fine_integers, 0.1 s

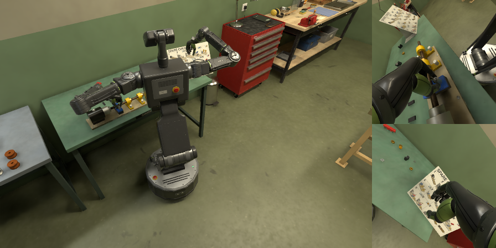R 401 -319 1157, 0 1 -100, 87 50 1, 34, tips 15 22 124, 21 71 125, 4 71 125, -12 72 122, -28 74 109. L 207 333 923, 0 0 -100, -34 94 0, 6, tips 16 -31 124, 16 -59 125, 7 -44 65, -10 -43 57, -22 -41 52. Base. Camera -1138 246 1980, 67 -23 -71, -32 -95 0
40098,-31890,115729,15777,27160,118,3411,1483,2202,12435,2095,7092,12524,448,7136,12544,-1215,7206,12153,-2751,7369,10911,20658,33299,92285,-5465,30917,-62,556,1573,-3102,12392,1569,-5914,12544,677,-4402,6479,-1002,-4257,5718,-2210,-4099,5217,0,0,0

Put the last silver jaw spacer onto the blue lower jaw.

40102,-31889,115754,15782,27170,122,3412,1456,2231,12406,2083,7090,12577,450,7151,12550,-1233,7179,12104,-2727,7337,10914,20629,33309,91825,-5466,30901,-52,0,1473,-3702,12192,1673,-5195,12340,677,-4502,6379,-1029,-4292,5642,-2180,-4093,5226,19,-12,4
